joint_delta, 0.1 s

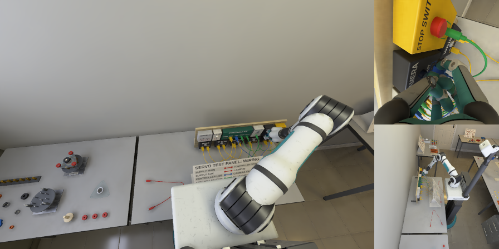R joints 57 63 88 -111 -26 -83, 494 -483 980, 51 -3 -86, -69 59 -42, 21, tips 0 32 87, 14 -6 146, -7 -8 126, -8 10 144, 18 4 103. Torso joints 937. Base. Camera 14 173 1875, 59 -9 -80, -14 -99 0

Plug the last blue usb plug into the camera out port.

R500501500505500495500t500496512i481508488m494491485r512486488l502502490 B500500500
